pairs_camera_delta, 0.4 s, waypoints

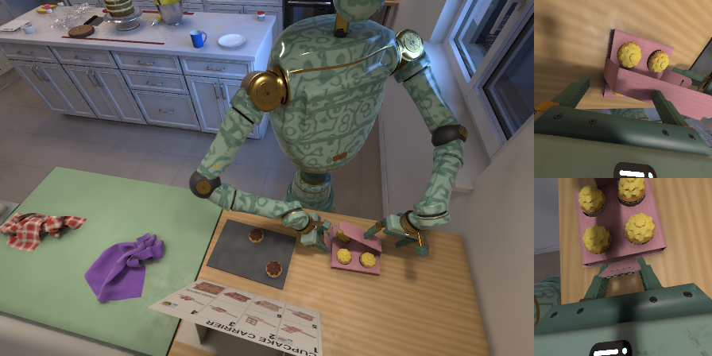R 213 231 949, 64 55 53, -17 78 -60, 49. L 389 208 873, -28 56 78, -94 -30 -13, 109. Base. Camera 940, -4 -62 -79

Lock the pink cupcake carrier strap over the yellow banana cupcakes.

R: position x=+0 y=+0 z=+0 rotation rx=+0.2 ry=+0.0 rz=-0.1 grip=-10 | L: position x=-20 y=+7 z=+13 rotation rx=+0.3 ry=+1.8 rz=-0.9 grip=+1 | base forward=+0 left=+0 turn_left=+0.0
